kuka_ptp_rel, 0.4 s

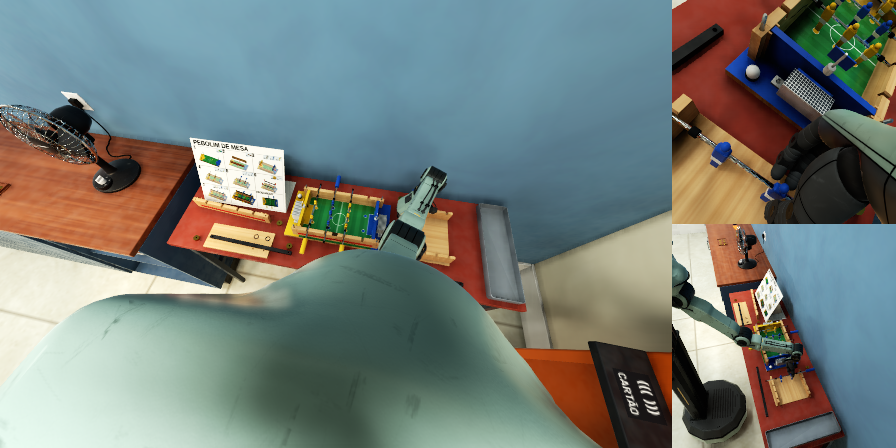R joints 12 40 42 6 -84 -112, 669 -137 63, 8 -50 -87, -14 85 -50, 23, tips 20 36 149, 31 78 150, 8 78 150, -13 50 74. Torso joints 804. Base. Head 20 62. Camera 90 22 945, 44 16 -88, 34 -94 0

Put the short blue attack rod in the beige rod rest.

PTP_REL {A1 -0.99, A2 -2.34, A3 9.35, A4 0.02, A5 -6.86, A6 1.77}
GRIP(22.6)
SET_index({index_x 0.0, index_y -1.2, index_z 0.0})
SET_middle({middle_x 0.0, middle_y -1.5, middle_z 0.1})
SET_ring({ring_x 0.1, ring_y -1.3, ring_z 5.5})
